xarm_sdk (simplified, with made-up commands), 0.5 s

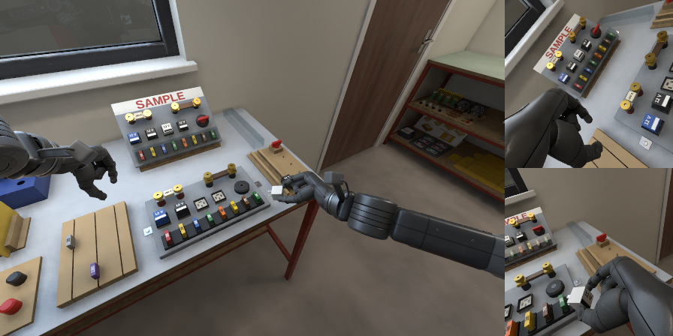R 479 -67 82, 18 76 -62, 98 -20 3, 11, tips 17 29 124, 17 66 125, 7 45 63, -10 43 56, -22 41 51. L 430 339 159, 0 0 -100, -100 -1 0, 19, tips 15 -23 124, 15 -71 126, 6 -43 74, -10 -40 66, -21 -39 59. Base. Head 0 40. Camera 122 22 515, 72 -1 -69, 0 -100 2
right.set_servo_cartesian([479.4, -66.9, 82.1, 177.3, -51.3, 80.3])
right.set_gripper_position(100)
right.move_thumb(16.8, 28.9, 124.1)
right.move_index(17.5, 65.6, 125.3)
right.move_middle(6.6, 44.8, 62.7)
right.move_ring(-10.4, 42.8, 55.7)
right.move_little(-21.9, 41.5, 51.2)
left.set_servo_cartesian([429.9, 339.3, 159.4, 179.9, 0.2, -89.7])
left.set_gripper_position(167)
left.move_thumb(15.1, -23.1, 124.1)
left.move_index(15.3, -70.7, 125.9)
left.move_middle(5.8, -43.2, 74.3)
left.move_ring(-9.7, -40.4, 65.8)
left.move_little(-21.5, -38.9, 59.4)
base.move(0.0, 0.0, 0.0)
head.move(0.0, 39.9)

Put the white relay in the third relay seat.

right.set_servo_cartesian([473.7, -50.4, 88.1, 176.6, -37.6, 82.6])
right.set_gripper_position(0)
right.move_thumb(19.6, 53.8, 115.0)
right.move_index(19.2, 41.5, 116.1)
right.move_middle(6.6, 44.8, 62.6)
right.move_ring(-10.7, 43.2, 55.3)
right.move_little(-21.4, 41.0, 51.6)
left.set_servo_cartesian([429.6, 339.3, 159.6, 179.8, 0.2, -89.8])
left.move_thumb(15.0, -23.1, 124.9)
left.move_index(15.1, -70.2, 125.9)
left.move_middle(5.7, -43.3, 74.6)
left.move_ring(-9.8, -40.4, 65.9)
left.move_little(-21.0, -39.2, 59.5)
base.move(0.0, -0.1, 0.0)
